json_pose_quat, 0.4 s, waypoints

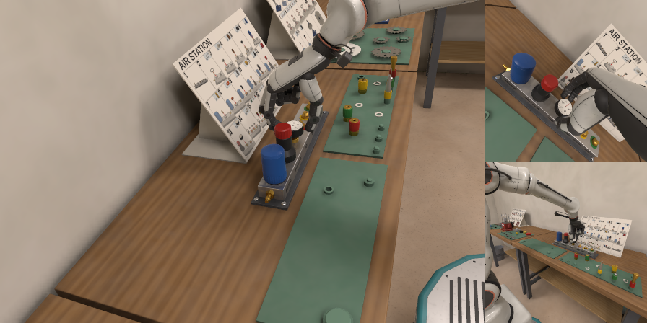R 662 -6 79, 0 -1 -100, 98 19 -1, 53, tips 21 29 177, 34 104 178, 9 104 178, -14 58 91, -31 55 84. Base. Camera 396 801 598, 38 -72 -58, -92 -37 -13
{"arm": {"position": [0.662, -0.006, 0.079], "rotation": [0.003, 0.637, 0.771, -0.007], "gripper": 0.053, "thumb": [0.021, 0.029, 0.177], "index": [0.034, 0.104, 0.178], "middle": [0.009, 0.104, 0.178], "ring": [-0.014, 0.058, 0.091], "little": [-0.031, 0.055, 0.084]}, "base": [0.000, 0.000, 0.000]}

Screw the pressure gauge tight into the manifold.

{"arm": {"position": [0.663, -0.006, 0.079], "rotation": [-0.001, 0.445, 0.896, -0.002], "gripper": 0.054, "middle": [0.009, 0.105, 0.178], "ring": [-0.014, 0.057, 0.093], "little": [-0.030, 0.056, 0.084]}}
